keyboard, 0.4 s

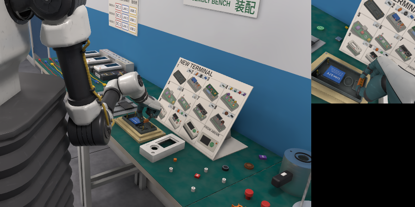R -11 558 1092, -12 98 17, 83 1 56, 10, tips 16 29 124, 16 63 126, 6 45 62, -10 43 56, -22 41 51. Base. Camera 625, 2 41 91, 100 -5 0

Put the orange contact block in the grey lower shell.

> d3 f14 w3 e1 x10
